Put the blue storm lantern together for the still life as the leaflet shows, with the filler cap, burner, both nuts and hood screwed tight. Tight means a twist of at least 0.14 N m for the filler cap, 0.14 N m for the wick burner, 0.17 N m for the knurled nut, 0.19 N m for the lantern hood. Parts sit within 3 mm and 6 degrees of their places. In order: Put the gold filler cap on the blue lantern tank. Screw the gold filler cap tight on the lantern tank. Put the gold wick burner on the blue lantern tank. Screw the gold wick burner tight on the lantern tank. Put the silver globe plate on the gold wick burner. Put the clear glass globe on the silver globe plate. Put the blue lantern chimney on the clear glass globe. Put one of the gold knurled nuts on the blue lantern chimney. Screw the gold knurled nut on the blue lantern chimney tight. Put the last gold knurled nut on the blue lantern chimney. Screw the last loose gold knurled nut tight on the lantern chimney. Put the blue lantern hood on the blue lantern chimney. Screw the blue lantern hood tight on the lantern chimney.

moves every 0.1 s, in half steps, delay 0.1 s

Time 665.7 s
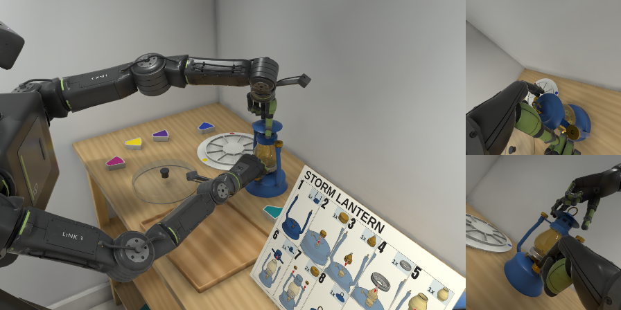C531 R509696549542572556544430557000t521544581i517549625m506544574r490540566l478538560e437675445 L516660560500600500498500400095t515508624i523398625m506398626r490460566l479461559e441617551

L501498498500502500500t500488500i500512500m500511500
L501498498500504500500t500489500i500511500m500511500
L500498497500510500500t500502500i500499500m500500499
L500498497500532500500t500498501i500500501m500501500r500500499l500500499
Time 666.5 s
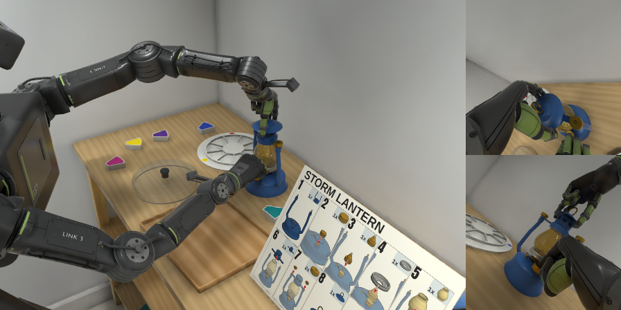C531 R508696549542572556544430557000t521544581i517549625m506544574r490540566l478538560e437675445 L517660559500600500461500408078t515498625i523406626m506405625r490460563l479461557e436614567

L498500499500596500500i500506500m501507500l501499498e453502583
L500500497498598499500t501490500r500500497l500500498
L500498497498598499500l500500498
L500500497500596500500r500499497l500500498
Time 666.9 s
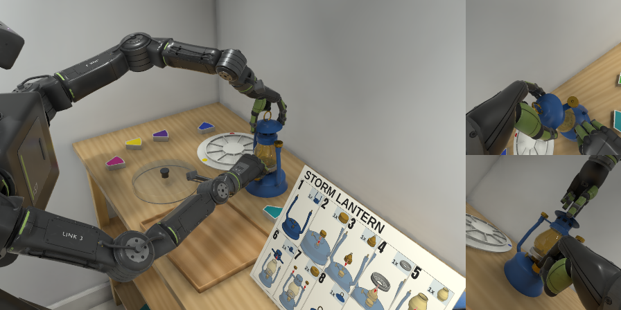C531 R509696549542572555544430557000t521544581i517549625m506544574r490540566l478538560e437675445 L517660560500600500410500456077t515498625i524407626m506406625r490460560l479460554e427614585

L500500497500590500500
L500498497500586500500t502489501r500499498l500499498e497522510
L501500498500586500500
L501500498500586500500
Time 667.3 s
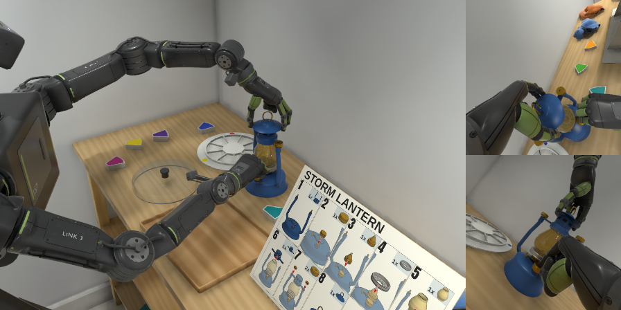C531 R509696549542572555544430557000t521544581i517549625m506544574r490540566l478538560e437675445 L517660560500600500403500523077t514498625i524407626m506406625r490459558l479460552e423620592

L502500497500576500500i499504501m500505500r500499499l500499499
L501500496500562500500
L500500497500554500500
L501500498500550500500t500487501r499498499
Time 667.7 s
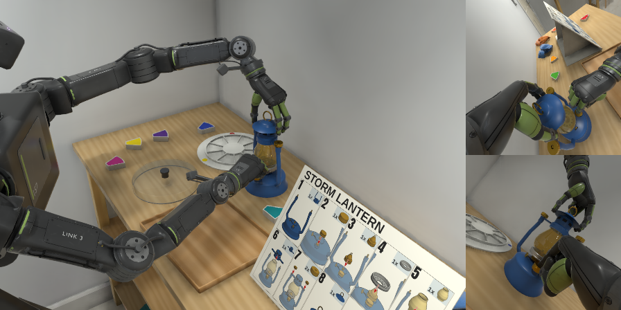C531 R509696549542572555544430557000t521544581i517549625m506544574r490540566l478538560e437675445 L517660560500600500433500575077t516499625i523408626m505407625r490458556l478458551e431625582

L501500496502534501500
L499500494502514501500
Lt498487501i500503500m501503500
hold
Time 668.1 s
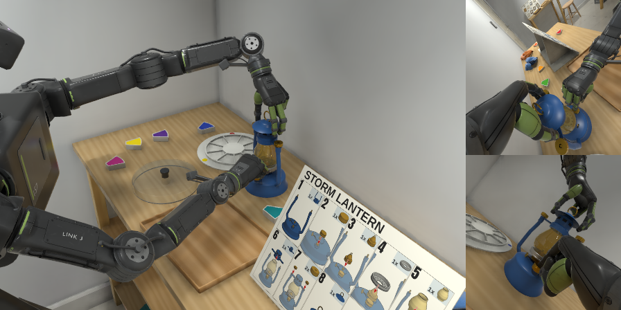C531 R509696549542572555544430557000t521544581i517549625m506544574r490540566l478538560e437675445 L517660560500600499450501587077t516500625i523408626m505407625r490457555l478458551e435624574

Lt499488501i500502500
Lt500494501i500501500m500501500
Lt501500500i500499500m499500500
Lt501502500i500497500m500497500
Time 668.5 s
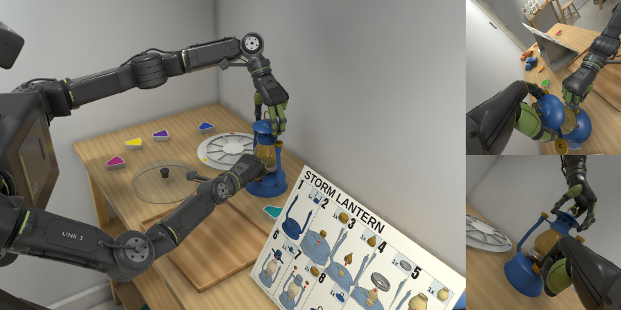C531 R509696549542572555544430557000t521544581i517549625m506544574r490540566l478538560e437675445 L517660559500600499450501587078t515501625i523408626m506407625r490457555l478458551e435624574

Lt501504500i500495500m500495500
Lt500505500i500494500m500492500r500501502l500501501
Lt500505499i500494500m500494500r500502506l501502505
Lt500502500m501496500r500501504l500502504
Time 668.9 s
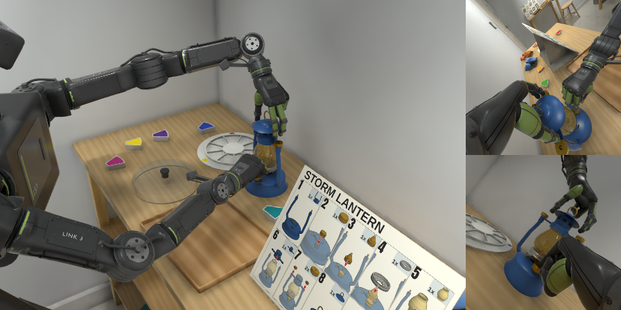C531 R509696549542572556544430557000t521544581i517549625m506544574r490540566l478538560e437675445 L517660559500600499450500587089t516506625i523403626m506402626r490457556l478458551e436624573

Li500498500r501503504l501502504
L502498501500486500500r501502504l501501504
L500498500500466500500l501500504
L497500500500454500500t499500500r500500502e459500569
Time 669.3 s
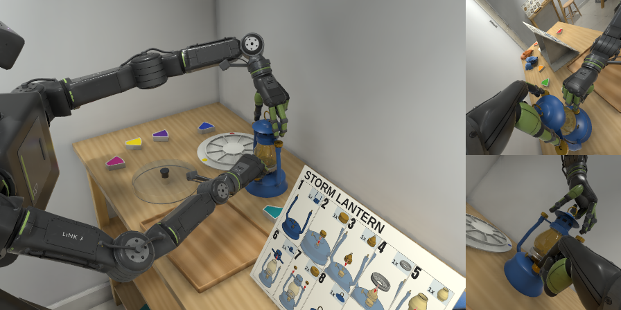C531 R509696549542572556544430557000t521544581i517549625m506544574r490540566l478538560e437675445 L517660559500600500446500584094t516508624i523399626m506398626r490460562l479461556e434624576

L497498500500450500500r499500502l500500502
L498498499500440500500
L500498497500426500500
L500498497500418500500r500499501
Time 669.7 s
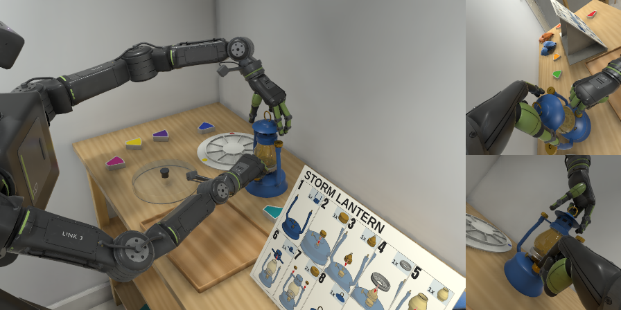C531 R509696549542572555544430557000t521544581i517549625m506544574r490540566l478538560e437675445 L517661560499600500418499557094t515508624i523400626m506398626r490461565l479461560e426624588

L500498497500414500500
L500498497498412499500e498464493
L501498496500408500500
L502498497500404500500
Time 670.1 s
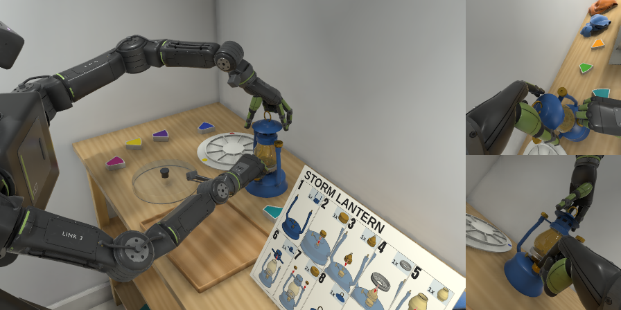C531 R509696549542572555544430557000t521544581i517549625m506544574r490540566l478538560e437675445 L516660560500600500400500498094t515508624i523400626m507398626r490460566l479461560e423617591

L501498498500400500500
L500498500500400500500e545482426
L500500500502402501500
L498500499502404501500
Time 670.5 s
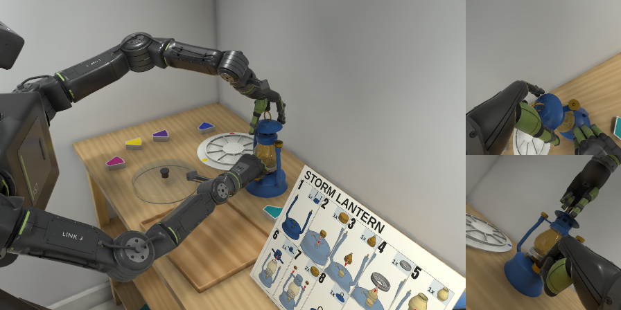C531 R509696549542572555544430557000t521544581i517549625m506544574r490540566l478538560e437675445 L517660560500600499427500431094t515508624i523400626m507398626r490460566l479461560e430613579

L500500497499418502500
L500500497499432502500
L500500497500440503500
L498502496502460501500
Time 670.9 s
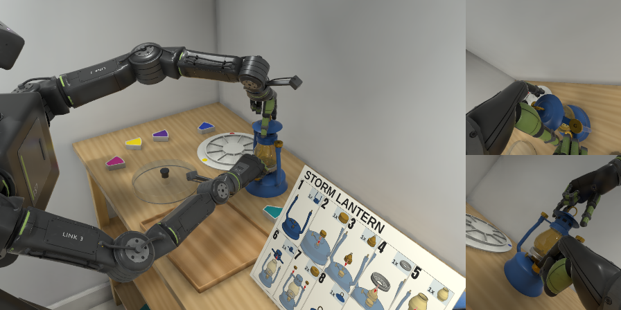C531 R509696549542572556544430557000t521544581i517549625m506544574r490540566l478538560e437675445 L517660560501600500480500402094t515508624i523400626m507398626r490460566l479461560e439615560

hold
L499500502500498500500
hold
hold
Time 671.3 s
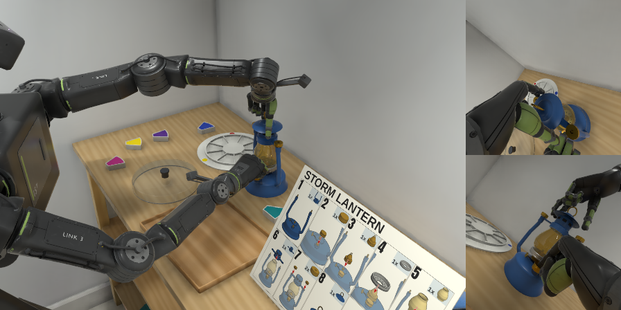C531 R509696549542572556544430557000t521544581i517549625m506544574r490540566l478538560e437675445 L517660559500600500498500400094t515508624i523400626m507398626r490460566l479461560e441617551

Lt500497500m500503499
L500498500500502500500t500489500i500508499m500511500
L500498500500504500500t500489500m500512500
L499498502500508500500t500490500i500508499m500506501
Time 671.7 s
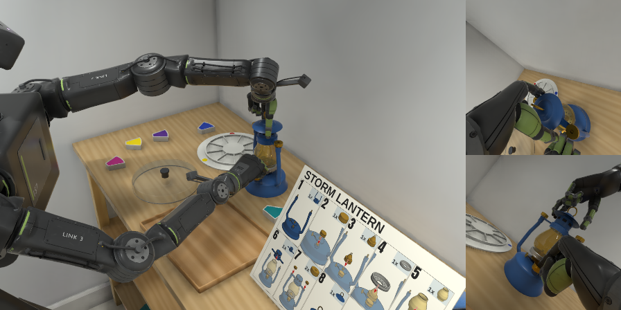C531 R509696549542572556544430557000t521544581i517549625m506544574r490540566l478538560e437675445 L517660559500600500497500400081t515501625i523405626m506404625r490460566l479461560e441617551

L500500497500526500500t500501500i500496500m500501500e487484546
L500498497500542500500t500496501i500498501m500503500r500500498l500500498
L498500499500544500500t500491501i500502501m500506499r500500497l501500497
L498500499497538500500t500490501i500504501r500500497
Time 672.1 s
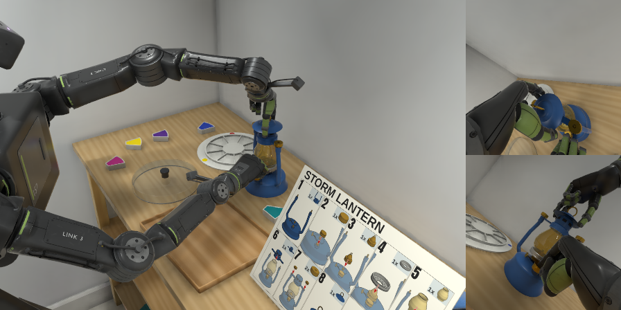C531 R509696549542572556544430557000t521544581i517549625m506544574r490540566l478538560e437675445 L517660559500600501475501403079t515498625i523403626m506405625r490460565l478461559e439614560

L498500499499534502500t500489501i500506501m500508500r500500497l501499497
L500498500500532500500t500490500m500509500r500500497e483488535
L501498498500532500500t499490500r500500497l500500498
L500500500500532500500r500500497l500500498
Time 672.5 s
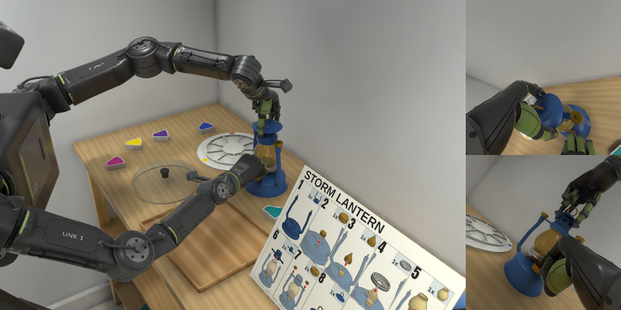C531 R509696549542572556544430557000t521544581i517549625m506544574r490540566l478538560e437675445 L517660559500600500449500414077t516497625i523405626m506406625r490460561l479460555e434612571

L500500500498534499500i500504500m500508500l500500498
L501500498498532499500r500499497l500499498
L501498498500532500500
L501498498500534500500
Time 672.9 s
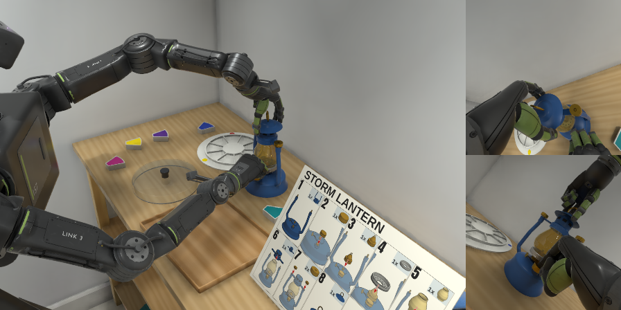C531 R509696549542572555544430557000t521544581i517549625m506544574r490540566l478538560e437675445 L517660560500600500432500427077t515497625i523405626m506406625r490459558l478460553e432612577

L500500500500534500500m501507500r500499499l500499498
L498500499500532500500
L498500499500532500500
L500500500500532500500t501489501r499499499e487500520
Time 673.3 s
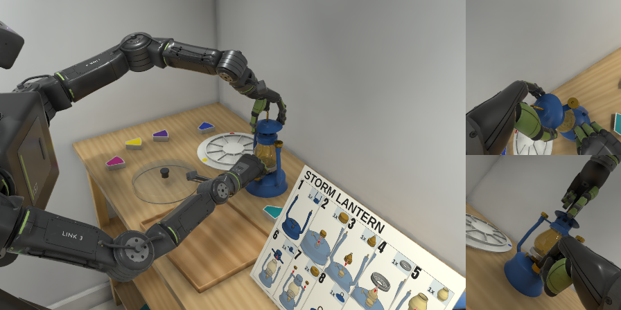C531 R509696549542572555544430557000t521544581i517549625m506544574r490540566l478538560e437675445 L517660560500600500416500446077t515498625i524405626m506406625r490458557l478459551e428613582

L500500497500532500500
L500500497500532500500
L500500500497534500500
L500500500500534500500
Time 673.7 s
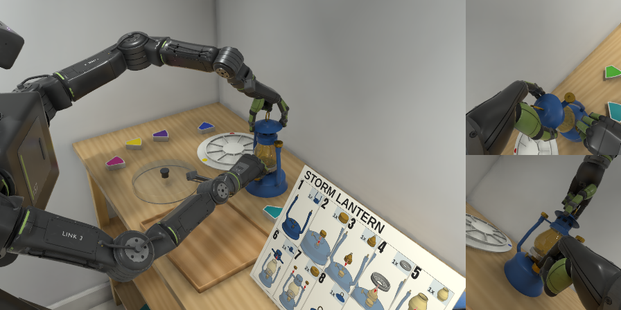C531 R509696549542572555544430557000t521544581i517549625m506544574r490540566l478538560e437675445 L516660560500600500405500469077t515497625i524405626m506406625r490458556l478458551e425614587

L500500500500532500500
L501498498500532500500
L501498498500532500500
L501498498500532500500
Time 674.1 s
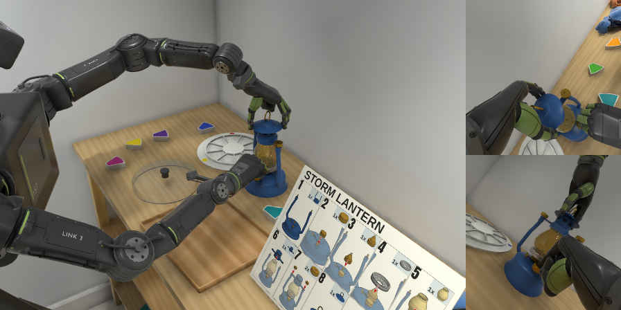C531 R509696549542572555544430557000t521544581i517549625m506544574r490540566l478538560e437675445 L516660560500600500400500494077t515498625i524405626m506406625r490458556l478458551e423617590

L500500497500534500500
L500500497498534499500
L501500498498532499500e500508503
L501500498500532500500
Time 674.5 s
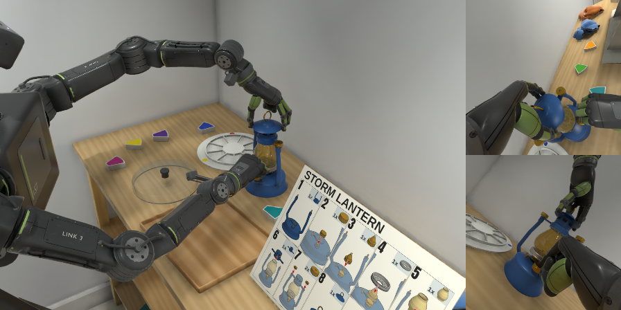C531 R509696549542572555544430557000t521544581i517549625m506544574r490540566l478538560e437675445 L516660560500600500402500519077t515498625i524405626m506406625r490458556l478458551e423620592

L501500498500534500500
L501500498500532500500
L501498498500532500500
L501498498500534500500
